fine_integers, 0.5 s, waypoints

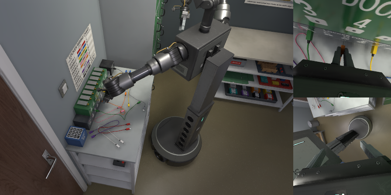R 317 -140 480, -34 44 -83, 59 -59 -55, 110. L 423 569 57, 34 26 -91, 60 -80 0, 11. Base. Camera -506 1050 1348, 44 -46 -77, -68 -73 5
31681,-14023,47983,-23840,-9582,2190,11000,42288,56854,5727,-27857,-9362,-6155,1079,0,0,0

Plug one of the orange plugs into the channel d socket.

31697,-14052,47980,-23839,-9582,2188,11000,44203,57880,5984,-27859,-9364,-6152,0,-4,5,4
